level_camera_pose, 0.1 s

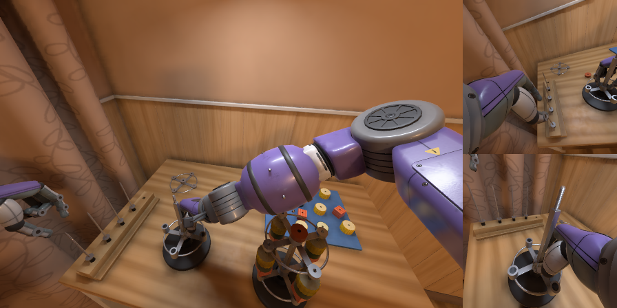R -136 453 270, -32 92 -21, -54 0 84, 9, tips 15 30 124, 15 64 125, 7 45 63, -10 43 56. L -376 322 212, 26 97 0, 6 -1 -100, 17, tips 15 -25 125, 16 -69 125, 6 -44 74, -10 -40 66. Base. Camera 532, 0 57 82, 100 0 0
R466613318468592479446500584009t500500500i500500500m500500500r500500500 L406581303526597500506499400017t500500500i500500500m500500500r500500500 B500500500

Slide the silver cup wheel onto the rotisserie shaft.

R466613318468592479446500584000t500501500i500499500r499500500
